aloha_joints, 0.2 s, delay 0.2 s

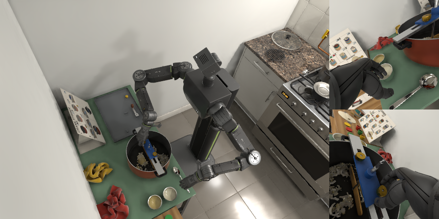R joints 77 28 -95 109 44 -61 58, 490 15 174, 0 -1 -100, 83 55 0, 35, tips 13 15 105, 20 63 105, 5 63 105, -8 34 56, -18 32 50. L joints -35 50 24 125 58 -55 16, 371 357 123, 0 -24 -97, -100 0 0, 35, tips 13 -15 105, 18 -63 105, 3 -63 105, -10 -64 102, -24 -66 92. Torso joints 819. Base. Camera 820 720 1620, -33 -49 -81, -88 48 6
[-0.614, 0.869, 0.413, 2.174, 1.004, -0.963, 0.282, 0.44, 0.013, -0.015, 0.105, 0.018, -0.063, 0.105, 0.003, -0.063, 0.105, -0.010, -0.064, 0.102, -0.024, -0.066, 0.092, 1.340, 0.497, -1.652, 1.903, 0.773, -1.067, 1.013, 0.43, 0.013, 0.015, 0.105, 0.020, 0.063, 0.105, 0.005, 0.063, 0.105, -0.008, 0.034, 0.056, -0.018, 0.032, 0.050, 0.819, 0.000, 0.000, 0.000]

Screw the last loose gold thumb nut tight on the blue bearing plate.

[-0.613, 0.869, 0.412, 2.174, 1.004, -0.963, 0.282, 0.44, 0.013, -0.015, 0.104, 0.018, -0.062, 0.105, 0.003, -0.063, 0.105, -0.010, -0.063, 0.102, -0.024, -0.066, 0.092, 1.340, 0.497, -1.652, 1.903, 0.772, -1.067, 1.013, 0.27, 0.013, 0.021, 0.105, 0.020, 0.055, 0.105, 0.005, 0.055, 0.105, -0.008, 0.034, 0.056, -0.018, 0.032, 0.050, 0.819, 0.000, 0.000, 0.000]
